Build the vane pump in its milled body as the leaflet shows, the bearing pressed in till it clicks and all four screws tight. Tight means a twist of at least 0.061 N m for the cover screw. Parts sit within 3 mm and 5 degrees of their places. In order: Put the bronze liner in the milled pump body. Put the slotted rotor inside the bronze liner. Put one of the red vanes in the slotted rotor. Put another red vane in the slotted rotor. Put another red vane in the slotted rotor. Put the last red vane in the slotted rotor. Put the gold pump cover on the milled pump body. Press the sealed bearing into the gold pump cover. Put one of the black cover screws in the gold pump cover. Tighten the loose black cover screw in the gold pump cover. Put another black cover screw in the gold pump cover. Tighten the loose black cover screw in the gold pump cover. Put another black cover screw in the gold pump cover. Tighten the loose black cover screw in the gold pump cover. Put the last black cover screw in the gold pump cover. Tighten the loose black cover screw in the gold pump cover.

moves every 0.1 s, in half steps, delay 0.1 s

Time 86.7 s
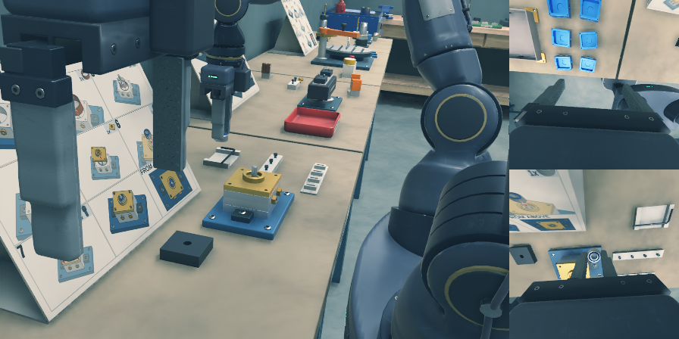C522 R491577476500600500526500596025e559483483 L483537320500600500527500596110e561477313

R558500425
R551504428
R536510449
R523516470
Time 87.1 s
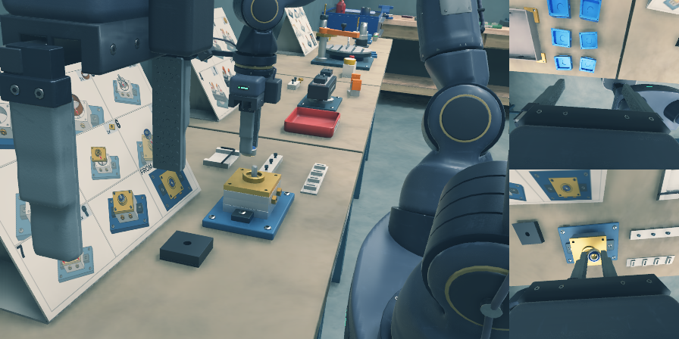C522 R502578460500600500526500596025e567478478 L483537320500600500527500596110e561477313

R511512486
hold
R503498499
hold
hold
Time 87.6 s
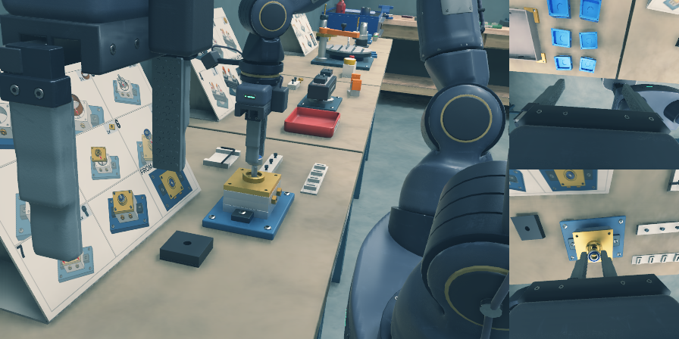C522 R504580457500600500526500596025e567478477 L483537320500600500527500596110e561477313

R502500501
R500504500
R500506500
R502508501
R502508501
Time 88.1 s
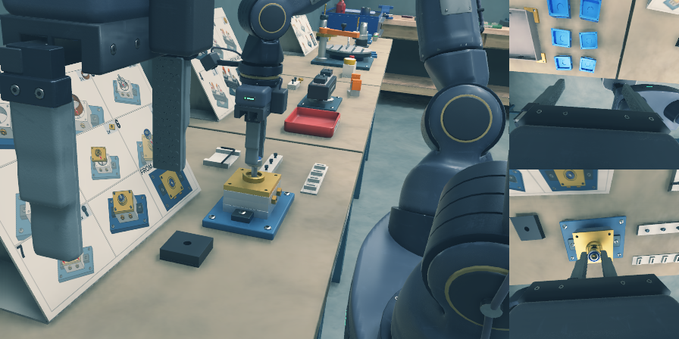C522 R504580457500600500526500596025e566478478 L483537320500600500527500596110e561477313

R502510501
R503512499
R503512499
R500510500
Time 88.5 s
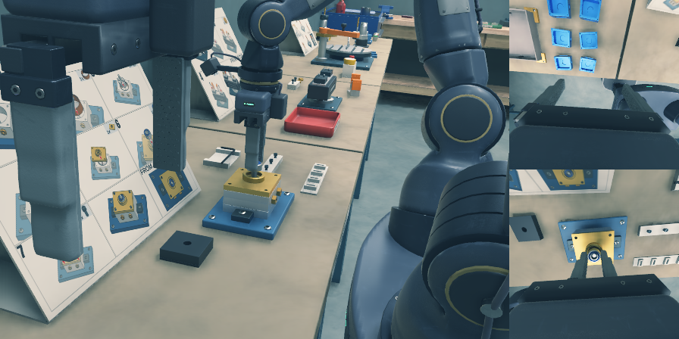C522 R504583457501600500526500596025e564479478 L483537320500600500527500596110e561477313

R500508500
R502508501
R503510499
R503510499
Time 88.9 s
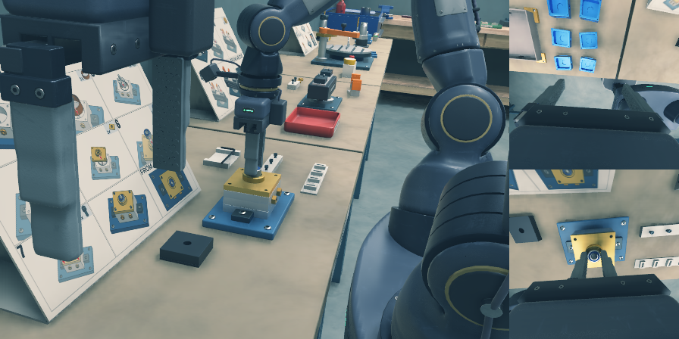C522 R504585457500600500526500596025e563479478 L483537320500600500527500596110e561477313

R503508499
R502508501
R502498501
hold
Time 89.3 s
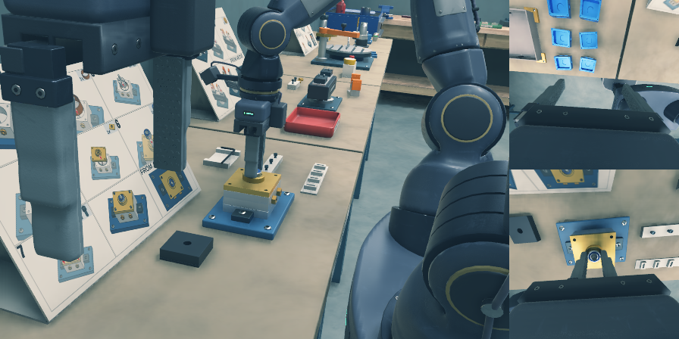C522 R504586457500600500526500596025e562480478 L483537320500600500527500596110e561477313

hold
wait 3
R503500499500500500515
R503500499500502500511
hold
